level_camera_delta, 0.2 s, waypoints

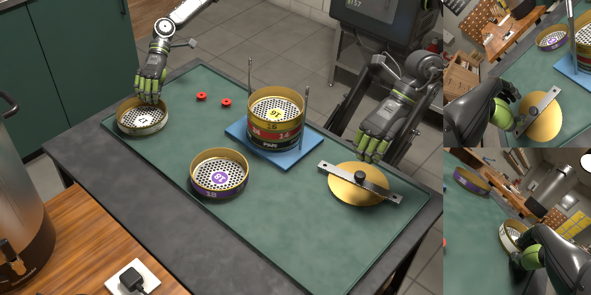R -233 868 1096, -9 91 -39, -22 -41 -89, 0, tips 16 43 123, 21 58 125, 4 55 125, -12 58 121, -28 69 109. L 320 766 759, -2 100 -1, 79 2 61, 34, tips 15 -22 124, 21 -71 125, 4 -71 125, -13 -72 122, -27 -74 109. Camera 899, -2 70 71, 100 3 0

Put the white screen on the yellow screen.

R500499500500500500501t501515494i500490496m500494497r500499500l500500500 L501534500500498498501t500500500m500500500r500500500l500500500
